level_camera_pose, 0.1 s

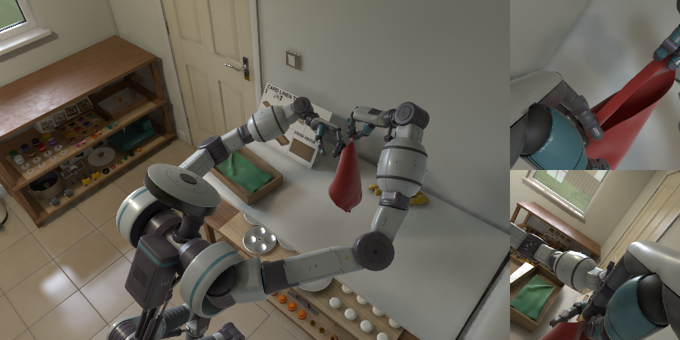R 303 1015 1182, -26 93 27, -65 -37 66, 0, tips 19 48 154, 30 64 155, 6 61 155. L 235 1166 1257, -11 33 -94, -99 1 12, 25, tips 21 -36 153, 30 -81 154, 6 -81 154. Base. Camera 2293, -4 71 71, 100 6 0
R576754546474593527435463566000t500500500i500500500m500500500 L559791564489533406401501512025t500500500i500500500m500500500 B500500500

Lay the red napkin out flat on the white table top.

Rt504520493i499487495m500494497 L560792563489533406401501512025
